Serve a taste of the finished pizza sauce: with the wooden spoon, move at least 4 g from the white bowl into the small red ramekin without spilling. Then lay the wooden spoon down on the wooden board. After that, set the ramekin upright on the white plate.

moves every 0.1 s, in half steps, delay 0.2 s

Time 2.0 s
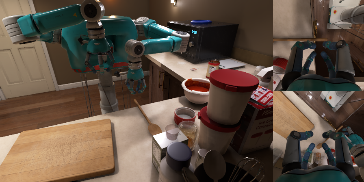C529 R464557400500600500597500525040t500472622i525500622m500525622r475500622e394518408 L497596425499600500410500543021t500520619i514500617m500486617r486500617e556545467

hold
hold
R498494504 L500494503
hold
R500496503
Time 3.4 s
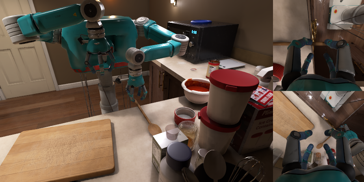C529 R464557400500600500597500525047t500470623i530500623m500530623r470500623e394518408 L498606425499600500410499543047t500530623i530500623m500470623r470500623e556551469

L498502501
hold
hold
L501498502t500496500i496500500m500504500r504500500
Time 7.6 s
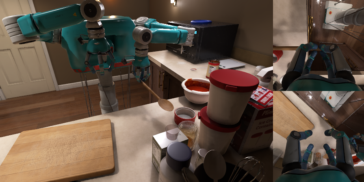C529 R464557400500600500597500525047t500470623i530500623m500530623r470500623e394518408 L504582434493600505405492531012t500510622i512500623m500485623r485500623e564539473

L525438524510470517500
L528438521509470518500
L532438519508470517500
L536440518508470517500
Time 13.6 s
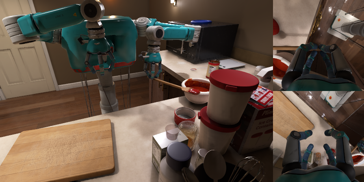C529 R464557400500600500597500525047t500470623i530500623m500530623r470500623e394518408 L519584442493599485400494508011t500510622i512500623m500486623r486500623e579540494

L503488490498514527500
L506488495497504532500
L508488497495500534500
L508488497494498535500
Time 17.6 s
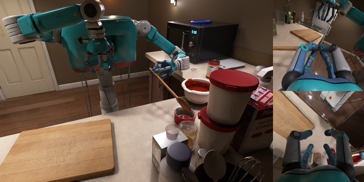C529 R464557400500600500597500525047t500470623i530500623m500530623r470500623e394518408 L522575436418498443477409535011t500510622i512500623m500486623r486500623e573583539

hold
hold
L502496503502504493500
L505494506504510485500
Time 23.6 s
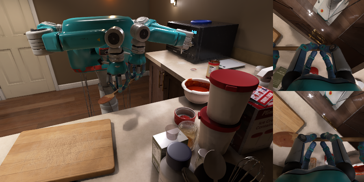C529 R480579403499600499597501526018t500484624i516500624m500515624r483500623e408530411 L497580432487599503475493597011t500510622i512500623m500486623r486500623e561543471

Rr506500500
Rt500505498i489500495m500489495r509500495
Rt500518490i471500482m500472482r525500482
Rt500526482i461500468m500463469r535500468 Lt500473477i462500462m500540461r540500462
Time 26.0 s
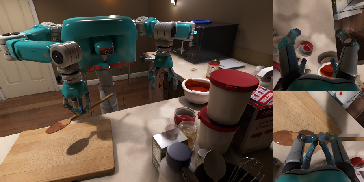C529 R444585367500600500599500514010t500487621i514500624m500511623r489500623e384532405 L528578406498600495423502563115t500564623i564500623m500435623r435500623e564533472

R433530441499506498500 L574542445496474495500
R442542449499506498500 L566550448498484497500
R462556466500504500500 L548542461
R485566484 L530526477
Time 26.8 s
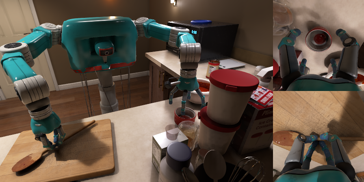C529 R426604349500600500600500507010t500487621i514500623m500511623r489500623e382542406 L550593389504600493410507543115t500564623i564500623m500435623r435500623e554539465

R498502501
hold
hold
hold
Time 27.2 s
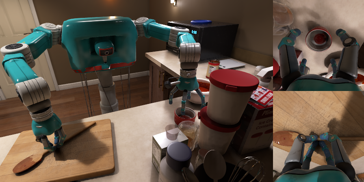C529 R426605349500600500600500507010t500487621i514500624m500511623r489500622e382543406 L550593389505600493410507543115t500564623i564500623m500435623r435500623e554539465

hold
L499496498
hold
L497498500
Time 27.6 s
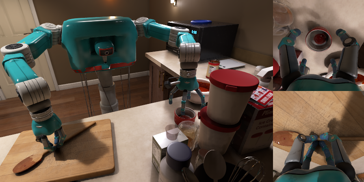C529 R426605349500600500600500507010t500487621i514500624m500511623r489500622e382543406 L550593389505600493410507543115t500564623i564500623m500435623r435500623e554539465

hold
hold
Rt500524482i461500465m500464466r534500467 L498514501
Rt500510493i478500484m500481485r518500486 L500530503
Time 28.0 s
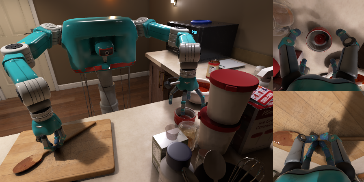C529 R426605349500600500600500507010t500487621i514500624m500511623r489500622e382543406 L550593389505600493410507543115t500564623i564500623m500435623r435500623e554539465

Rt500491500i504500497m500507498r492500498 L500542503
Rt500484502i514500500m500517501r482500501 L498544501
Rt500482503i516500501m500520502r479500502 L497540502
Rt500489502r485500502 L498530504
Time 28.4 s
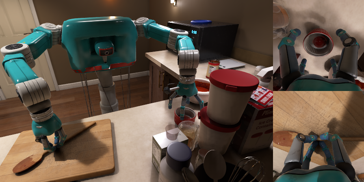C529 R426606349500600500600500507014t500484620i515500621m500512621r488500620e382543406 L550601389505600493410507543115t500564623i564500623m500435623r435500623e553542465

Rt500497501i506500501m500507501r494500501 L500514503
Rt500501500i501500500m500501500 L498502501
Rr501500500 L498498501
hold
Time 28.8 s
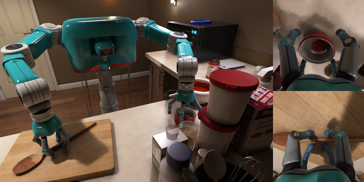C529 R426606349500600500600500507046t500470623i529500623m500530623r471500623e382543406 L550606389505600493410507543115t500564623i564500623m500435623r435500623e552546465

hold
hold
hold
hold
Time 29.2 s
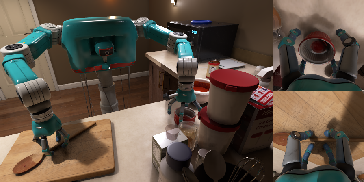C529 R426606349500600500600500507044t500471623i529500623m500529623r471500623e382543406 L549607389505600493410507543115t500564623i564500623m500435623r435500623e552546465

L500496503
hold
hold
Lt500496500i496500500m500504500r505500500
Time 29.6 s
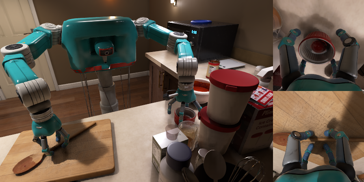C529 R426606349500600500600500507044t500471623i529500623m500529623r471500623e382543406 L549606389505600493410507543115t500564623i564500623m500435623r435500623e552546465

Li495500500m500505500r506500500
Lt500496500i495500500m500505500
Li495500500m500505500r506500500
Lt500498500i495500500m500505500r506500500
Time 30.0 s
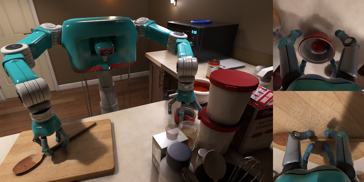C529 R426606349500600500600500507044t500471623i529500623m500529623r471500623e382543406 L549606389505600493410507543108t500560623i561500623m500439623r440500623e553546465

Lt500498500i495500500m500505500r506500500
Lt500497500i495500500m500505500r506500500
Lt500497500i495500500m500505500r506500500
Lt500497500i495500500m500505500r506500500
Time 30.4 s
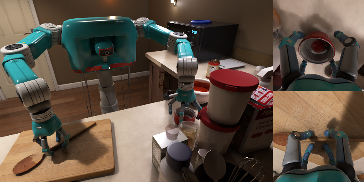C529 R426606349500600500600500507044t500471623i529500623m500529623r471500623e382543406 L549606389505600493410507543100t500558623i555500623m500445623r446500623e553546465

Lt500496500i495500500m500505500r506500500
Lt500496500i495500500m500501500r506500500
L500496503t500496500i499500500m500499500r505500500
Lt500496500r500500501
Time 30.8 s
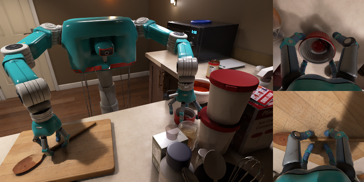C529 R426606349500600500600500507044t500471623i529500623m500529623r471500623e382543406 L549606389505600493410507543092t500554623i551500623m500448623r452500623e553546465

Lt500496500
Lt500496500i499500500
Lt500497500
Lt500497499r499500499
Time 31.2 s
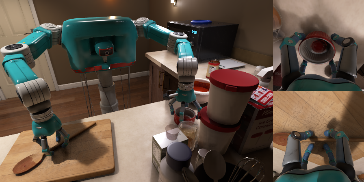C529 R426606349500600500600500507044t500471623i529500623m500529623r471500623e382543406 L549606389505600493410507543089t500549623i551500623m500447623r452500624e553546465

Lt500498499
Lt500501500
Lt500492500i486500500m500515500r513500499
Lt500482498i472500496m500529497r527500496
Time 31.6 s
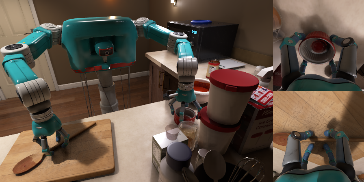C529 R426606349500600500600500507044t500471623i529500623m500529623r471500623e382543406 L549606389505600493410507543086t500546623i551500623m500447623r452500623e553546465

Lt500475494i462500491m500538492r536500491
hold
R500494503 L498494501
R501474502 L500476503
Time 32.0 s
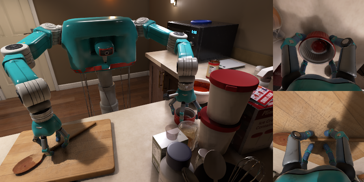C529 R426606349500600500600500507044t500471623i529500623m500529623r471500623e382543406 L550606389504600493410507543081t500544623i549500623m500450623r455500623e553546465

R501450502 L501454502
R495428516e473460498 L504432502
R485414534e450452497 L506416505
R478410551e431452502 L506410508e512458506
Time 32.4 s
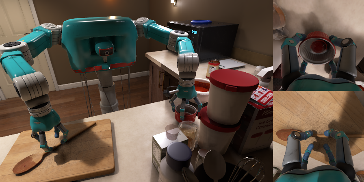C529 R426599349500600500600500507044t500471623i529500623m500529623r471500623e382541405 L550601389505600493410507543081t500544623i548500623m500450623r455500623e553544465

R477418565 L505416506e508466504
R476426568 L504436505e503472500
R478432564 L504452502e499482498
R481448552 L502474503e499492498
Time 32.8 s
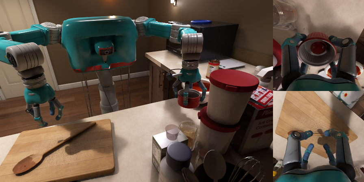C529 R422581361500600499600500507044t500471623i529500623m500529623r471500623e368531406 L551583390504600492410507543080t500543623i548500623m500450623r455500623e556535466

R489464536 Le500496500
R496478518
hold
hold
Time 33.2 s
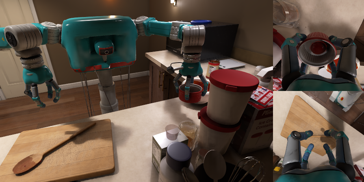C529 R419571370500600500600500507044t500471623i529500623m500529623r471500623e358524408 L552579390505600493410507543080t500543623i548500623m500450623r455500623e556532466

hold
L518494514
L542494529
L562492543
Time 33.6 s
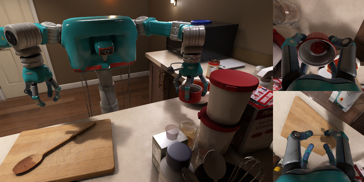C529 R419571370500600500600500507044t500471623i529500623m500529623r471500623e358524409 L552579390505600493410507543080t500543623i548500623m500450623r455500623e556532466

L574488552
L582488556
L585488556
L586490558
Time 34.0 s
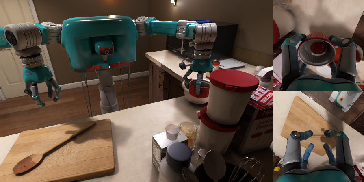C529 R419571370500600500600500507044t500471623i529500623m500529623r471500623e358524409 L567578399505600493410507543080t500543623i548500623m500450623r455500623e565532474

L586492558
L585494559
L580492560
L582492559
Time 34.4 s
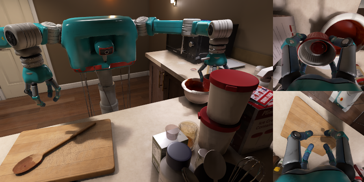C529 R419571370500600500600500507044t500471623i529500623m500529623r471500623e358524409 L586577412504600493410507543080t500543623i548500623m500450623r455500623e575531486

L582492556
L583494557
L585496559
L587502562
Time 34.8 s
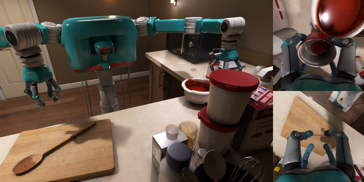C529 R419571370500600500600500507044t500471623i529500623m500529623r471500623e358524409 L604576424504600493410507543080t500543623i548500623m500450623r455500623e581530496

L587510562
L575528553
L561550541
L543570528
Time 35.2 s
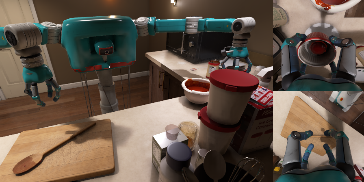C529 R419571370500600500600500507044t500471623i529500623m500529623r471500623e358524409 L623579437504600493410507543080t500543623i548500623m500450623r455500623e584530503

L524578515
R498496504 L509576506
L499564498
L496548498
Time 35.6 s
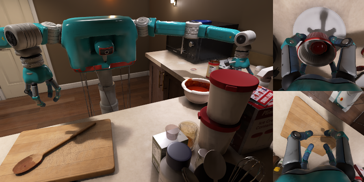C529 R419571370500600500600500507044t500471623i529500623m500529623r471500623e358524409 L631595442504600493410507543080t500543623i548500623m500450623r455500623e584537503

L497532500t500478495i464499491r534499491
L498516501i464499491r534499491
Li464499491r534499491
Li465499491r534499491
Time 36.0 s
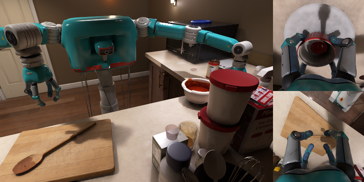C529 R419571370500600500600500507044t500471623i529500623m500529623r471500623e358524409 L631606441504600493410507543080t500543623i548500623m500450623r455500623e582543501

L498496501i464499491r534499491
Li464499491r534499491
L498500501i464498491r534498491
L498504501i465498491r534498491
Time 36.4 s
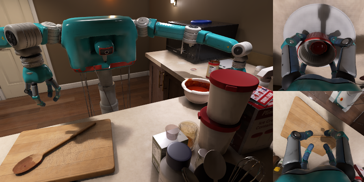C529 R419571370500600500600500507044t500471623i529500623m500529623r471500623e358524409 L631606441504600493410507543080t500543623i548500623m500450623r455500623e582543500

L498504501i465498491r534498491
Li464498491r534498491
Li465498491r534498491
Li465498491r534498491
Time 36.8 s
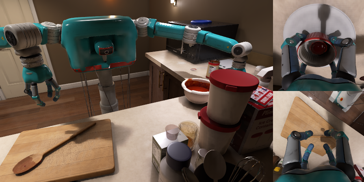C529 R419571370500600500600500507044t500471623i529500623m500529623r471500623e358524409 L631606441504600493410507543080t500543623i548500623m500450623r455500623e582543500

L500504503t500483497i473499495m500528496r526499495
Lt500494500i490499500m500510500r509499500
Lt500501500i501500500m500499500r499500500
Lt500502500i502500500m500498500r498500500
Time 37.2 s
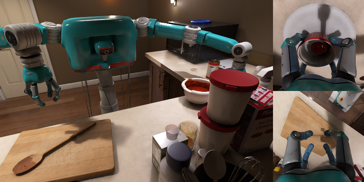C529 R419571370500600500600500507044t500471623i529500623m500529623r471500623e358524409 L631606441504600493410507543080t500543623i548500623m500450623r455500623e582543500

Lt500503500i503500500m500497500r497500500
Lt500504500i503500500m500497500r496500500
Lt500514500i511500500m500489500r488500500
Li509500500m500491500
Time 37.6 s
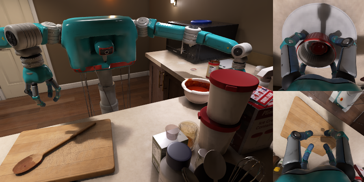C529 R419571370500600500600500507044t500471623i529500623m500529623r471500623e358524409 L631607441504600493410507543087t500546623i551500623m500446623r452500623e582544500

Li505500500m500495500r492500500
Lm500502500
hold
hold
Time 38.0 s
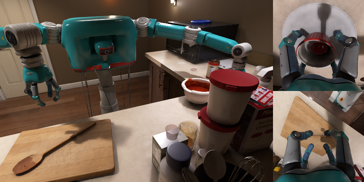C529 R419571370500600500600500507044t500471623i529500623m500529623r471500623e358524409 L631607441505600493410507543108t500559623i560500624m500438624r441500623e582544500

L498492501
L500472503
L500444503
L497418502
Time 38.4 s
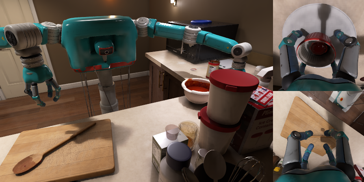C529 R419571370500600500600500507044t500471623i529500623m500529623r471500623e358524409 L631606441504600493410507543106t500559623i559500624m500440624r441500623e582544501

L491404504
L476402518
L459410536
R500496503 L446420548
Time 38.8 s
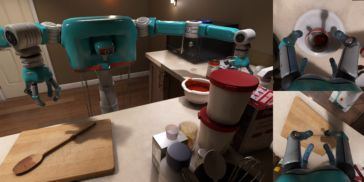C529 R419571370500600500600500507044t500471623i529500623m500529623r471500623e358524409 L629589442505600493410507543106t500560623i559500624m500440624r441500623e584536504

L439432549
L449450538
L465466526
L482482513
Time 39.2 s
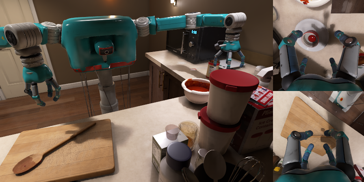C529 R419571370500600500600500507044t500471623i529500623m500529623r471500623e358524409 L618573451505600493410508543106t500560623i559500624m500441624r441500623e588526521

hold
hold
hold
hold
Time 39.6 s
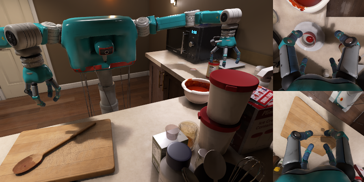C529 R419571370500600500600500507044t500471623i529500623m500529623r471500623e358524409 L615570454505600493410507543106t500560623i559500624m500441624r441500623e588523526

hold
hold
hold
hold
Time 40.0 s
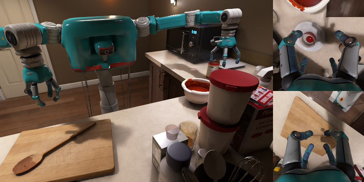C529 R419571370500600500600500507044t500471623i529500623m500529623r471500623e358524409 L615570454505600493410507543106t500560623i559500624m500441624r441500623e588523526

hold
hold
hold
hold
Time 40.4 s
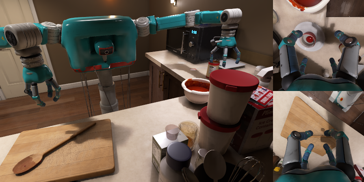C529 R419571370500600500600500507044t500471623i529500623m500529623r471500623e358524409 L615570454505600493410507543106t500560623i559500624m500441624r441500623e588523526

hold
hold
hold
hold
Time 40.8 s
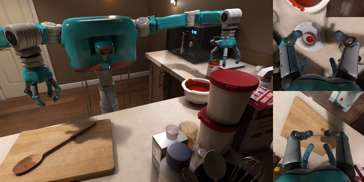C529 R419571370500600500600500507044t500471623i529500623m500529623r471500623e358524409 L615570454505600493410507543106t500560623i559500624m500441624r441500623e588523526

done
